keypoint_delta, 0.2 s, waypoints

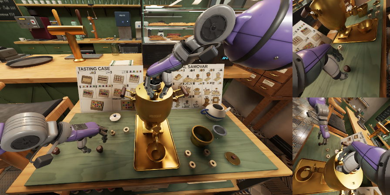R 39 200 286, 1 100 3, -94 0 33, 17, tips 16 31 124, 25 64 125, 6 63 125, -10 43 57. L -209 403 208, 0 100 0, -67 0 -74, 49, tips 15 -16 125, 23 -78 125, 7 -81 126, -10 -41 66. Base. Head -8 37. Camera 478, 0 60 80, 100 0 0

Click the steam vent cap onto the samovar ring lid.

R500500500510500497491500503t499494500i499504500m501505500r500497507 L500500500503500503497500497t500498500i500503500m500505500r500500499
